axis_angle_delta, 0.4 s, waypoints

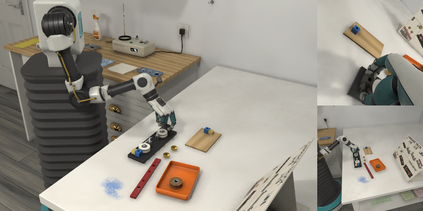R 451 -272 45, 0 0 -100, 82 -58 0, 36, tips 15 20 124, 24 72 125, 7 72 125, -10 41 57, -21 41 51. Base. Camera 364 -1542 825, 4 88 -47, 100 -4 1

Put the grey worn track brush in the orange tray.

position: 0.0 0.0 1.0; rotation: 0.05 0.18 0.98 0.1; gripper: 2.2; thumb: 0.1 1.2 -0.2; index: -0.1 -0.6 -0.1; middle: 0.0 -0.6 -0.2; ring: -0.1 0.3 -0.1; little: 0.0 0.0 0.0
base: 0.0 0.0 0.0
